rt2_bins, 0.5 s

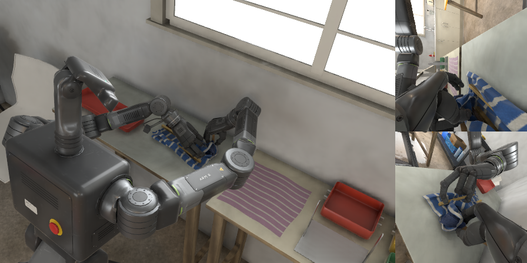R 616 -106 819, 10 4 -99, -43 90 0, 3, tips 15 42 122, 26 59 126, 8 60 127, -10 42 56, -22 41 51. L 545 -73 827, 55 -37 -75, 56 83 0, 56, tips 14 -12 124, 24 -82 125, 6 -82 125, -10 -41 66, -21 -39 60. Base. Camera -319 -608 1757, 65 41 -64, 58 -81 7

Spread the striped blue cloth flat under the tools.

0 128 128 128 128 128 128 255 128 128 128 128 128 128 128 128 128 128 128 128 128 128 128 133 122 121 128 128 128 107 128 128 128 128 128 128 128 128 128 128 128 128 128 128 128 128 128 128
